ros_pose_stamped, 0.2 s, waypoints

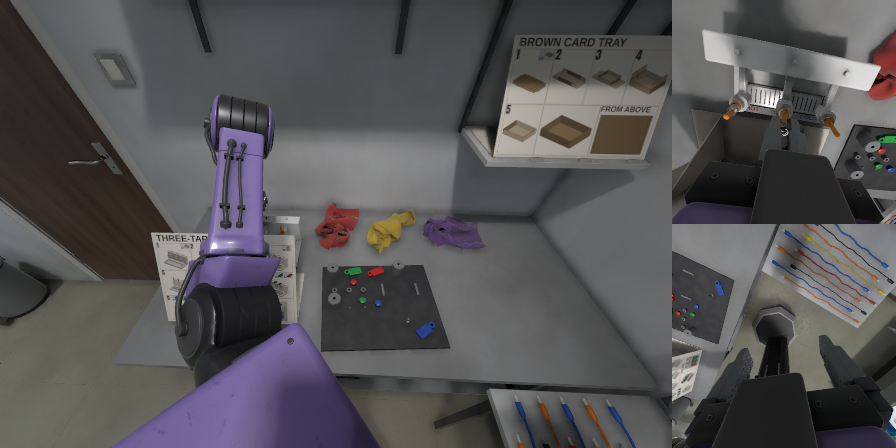R 392 -161 492, 0 0 -100, 0 -100 0, 94. L 239 716 181, 0 0 -100, 77 -63 0, 13. Base. Head 53 45. Camera 99 65 782, 42 56 -71, 80 -60 0
right_pose: {position: {x: 0.3921, y: -0.1614, z: 0.4925}, orientation: {x: -1.000, y: -0.001, z: -0.001, w: 0.000}}
right_gripper: {position: 0.0940}
left_pose: {position: {x: 0.2390, y: 0.7161, z: 0.1811}, orientation: {x: 0.904, y: 0.427, z: 0.001, w: 0.000}}
left_gripper: {position: 0.0126}
base: {forward: 0.0000, left: 0.0000, turn_left: 0.000}
head: {pan: 0.928, tilt: 0.791}

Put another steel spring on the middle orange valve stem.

left_pose: {position: {x: 0.2394, y: 0.7157, z: 0.1678}, orientation: {x: 0.904, y: 0.427, z: 0.001, w: 0.001}}
left_gripper: {position: 0.0076}
base: {forward: 0.0001, left: -0.0001, turn_left: 0.000}
